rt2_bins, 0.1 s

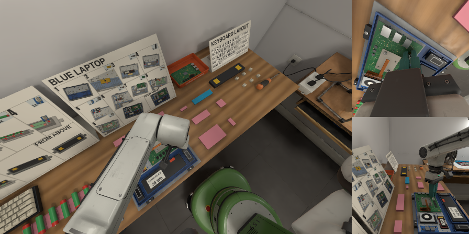R 558 117 42, 0 0 -100, -74 -68 0, 7. Base. Head -35 68. Camera 489 162 568, 31 -22 -93, -57 -82 0

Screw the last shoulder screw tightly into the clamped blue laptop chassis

0 128 128 128 128 128 86 254 128 128 128 128 128
